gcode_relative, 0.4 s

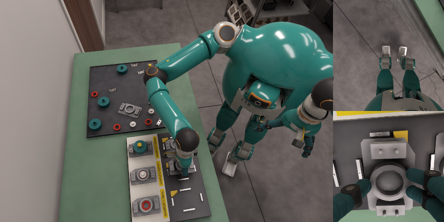R 506 -169 78, -1 -1 -100, -80 -61 1, 40, tips 0 -29 145, 12 28 146, -12 28 147. L 363 85 307, 0 0 -100, 0 -100 0, 126, tips 0 75 145, 12 -74 147, -12 -74 147. Base. Camera 779 -90 916, -47 -26 -85, -49 87 1

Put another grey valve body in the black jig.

T1 G91 G1 X4.9 Y7.5 Z-5.4 A-0.1 B0.2 C1.1 S24.6
